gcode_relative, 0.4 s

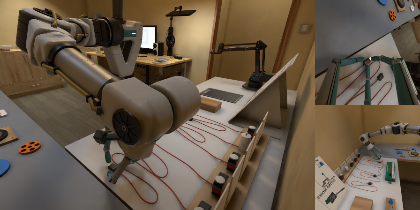R 504 -440 17, -60 -4 -80, -45 85 29, 26, tips 0 -19 199, 17 9 199, -16 11 199. Camera 822 -641 358, -58 71 -40, 77 64 1

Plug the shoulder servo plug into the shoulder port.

G91 G1 X0.1 Y0.1 Z0.0 A0.0 B0.0 C0.0 S13.7
M100 (thumb) 0.0 8.8 -0.8
M100 (index) -6.7 -3.4 0.1
M100 (middle) 6.1 -1.8 -1.0
